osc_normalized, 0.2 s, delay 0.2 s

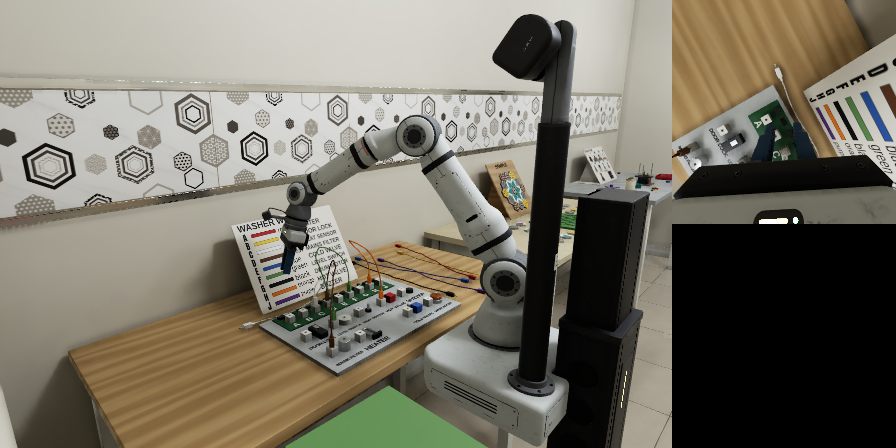R 595 275 985, 11 25 -96, 91 -41 0, 26. Base. Camera -384 958 1415, 72 -65 -25, -68 -73 -3

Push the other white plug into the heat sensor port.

[0.055, 0.080, -0.115, 0.195, -0.097, -0.051, 0.53, 0.000, 0.000, 0.000]
